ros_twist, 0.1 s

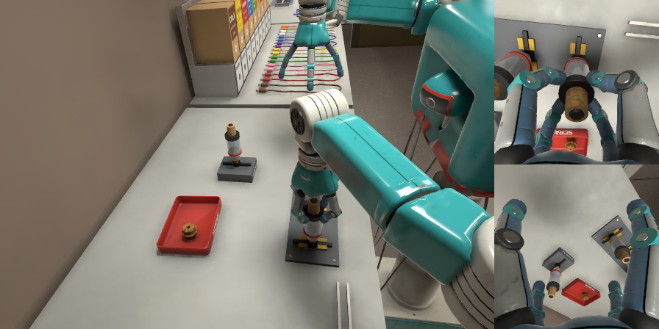R 416 -48 256, 0 0 -100, 0 100 0, 126, tips 0 -73 123, 72 0 123, 0 72 123, -72 0 123. L 405 286 116, -1 0 -100, -75 67 0, 35, tips 0 24 123, 24 0 122, 0 -25 123, -25 0 123. Base. Camera 425 689 564, 19 -76 -63, -98 -16 -10

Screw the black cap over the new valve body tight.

right_twist: {linear: {x: 0.000, y: 0.000, z: 0.000}, angular: {x: 0.00, y: 0.00, z: 0.00}}
right_gripper: {position: 0.126}
right_thumb: {thumb_x: 0.000, thumb_y: 0.000, thumb_z: 0.000}
right_index: {index_x: 0.000, index_y: 0.000, index_z: 0.000}
right_middle: {middle_x: 0.000, middle_y: 0.000, middle_z: 0.000}
right_ring: {ring_x: 0.000, ring_y: 0.000, ring_z: 0.000}
left_twist: {linear: {x: 0.000, y: 0.000, z: 0.000}, angular: {x: 0.00, y: 0.00, z: 0.00}}
left_gripper: {position: 0.040}
left_thumb: {thumb_x: 0.000, thumb_y: 0.021, thumb_z: 0.003}
left_index: {index_x: 0.017, index_y: 0.000, index_z: 0.003}
left_middle: {middle_x: 0.000, middle_y: -0.017, middle_z: 0.003}
left_ring: {ring_x: -0.018, ring_y: 0.000, ring_z: 0.003}
cmd_vel: {linear: {x: 0.000, y: 0.000}, angular: {z: 0.00}}
